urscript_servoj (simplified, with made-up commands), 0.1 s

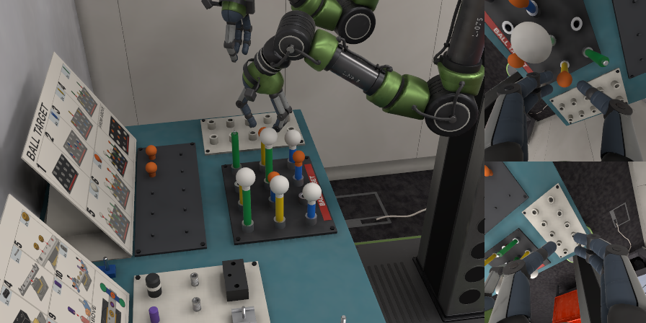R joints -7 11 122 34 -106 141, 497 -113 207, 0 0 -100, -45 -89 0, 26, tips 0 -22 146, 12 21 147, -12 21 147. L joints -14 -2 124 13 -83 163, 465 98 127, 1 0 -100, 83 -56 0, 36, tips 0 27 145, 12 -26 146, -12 -26 146. Torso joints 697. Base. Camera 616 1215 843, -7 -81 -59, -99 12 -4
right: servoj([-0.1159, 0.1987, 2.1295, 0.5927, -1.8429, 2.4581])
right: rq_move(202)
right: set_thumb([0.000, -0.022, 0.146])
right: set_index([0.012, 0.021, 0.147])
right: set_middle([-0.012, 0.021, 0.147])
left: servoj([-0.2501, -0.0435, 2.1567, 0.2194, -1.4411, 2.8454])
left: rq_move(183)
left: set_thumb([0.000, 0.027, 0.145])
left: set_index([0.012, -0.026, 0.146])
left: set_middle([-0.012, -0.026, 0.146])
set_torso([0.697])
set_base([0.000, 0.000, 0.0000])

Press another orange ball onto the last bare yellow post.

right: servoj([-0.1152, 0.1997, 2.1260, 0.5929, -1.8416, 2.4568])
left: servoj([-0.2356, 0.0785, 2.1030, 0.2271, -1.5120, 2.8495])
left: rq_move(180)
left: set_thumb([0.000, 0.028, 0.145])
left: set_index([0.012, -0.027, 0.146])
left: set_middle([-0.012, -0.027, 0.146])
set_base([0.000, 0.000, -0.0002])
